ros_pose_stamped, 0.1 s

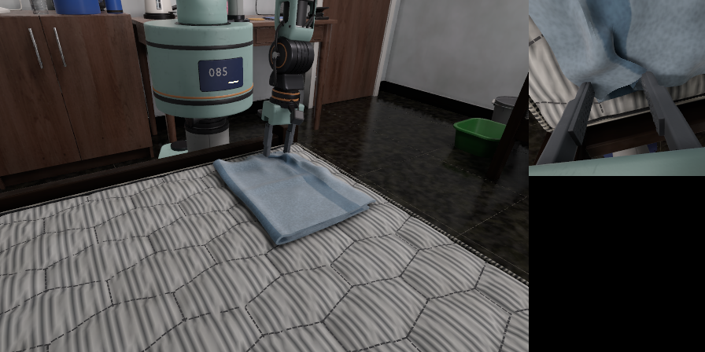R 479 -7 563, 0 -13 -99, 0 -99 13, 49. Camera 1078 -413 914, -74 46 -50, 52 86 2
pose: {position: {x: 0.4788, y: -0.0070, z: 0.5631}, orientation: {x: 0.998, y: -0.001, z: 0.002, w: 0.063}}
gripper: {position: 0.0491}

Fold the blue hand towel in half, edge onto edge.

pose: {position: {x: 0.4786, y: -0.0106, z: 0.5616}, orientation: {x: 0.999, y: -0.001, z: 0.002, w: 0.050}}
gripper: {position: 0.0573}
